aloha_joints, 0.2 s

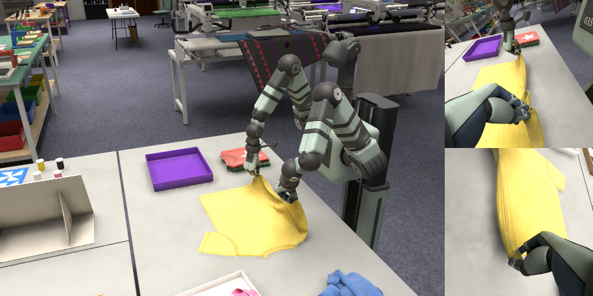R joints 159 -9 7 133 -8 -19 -24, 340 -147 69, -41 -31 -86, 69 51 -51, 0, tips 13 35 104, 15 46 105, 6 38 53, -9 36 47. L joints 151 -11 -29 125 -65 -39 -36, 322 153 130, -53 0 -85, -43 86 27, 0, tips 13 -33 106, 19 -43 106, 3 -42 107, -10 -38 102. Torso joints 630. Base. Camera 896 1185 893, -26 -86 -44, -95 30 -3
[2.639, -0.190, -0.503, 2.182, -1.138, -0.676, -0.620, 0.00, 0.013, -0.033, 0.106, 0.019, -0.043, 0.106, 0.003, -0.042, 0.107, -0.010, -0.038, 0.102, 2.783, -0.151, 0.128, 2.327, -0.145, -0.332, -0.411, 0.00, 0.013, 0.035, 0.104, 0.015, 0.046, 0.105, 0.006, 0.038, 0.053, -0.009, 0.036, 0.047, 0.630, 0.000, 0.000, 0.000]

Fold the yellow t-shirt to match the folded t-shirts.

[2.607, -0.158, -0.479, 2.102, -1.146, -0.708, -0.552, 0.00, 0.014, -0.050, 0.100, 0.017, -0.034, 0.103, 0.004, -0.036, 0.104, -0.010, -0.038, 0.102, 2.763, -0.147, 0.119, 2.290, -0.143, -0.361, -0.408, 0.00, 0.014, 0.044, 0.101, 0.015, 0.036, 0.101, 0.006, 0.038, 0.053, -0.009, 0.037, 0.048, 0.630, 0.000, 0.000, 0.000]
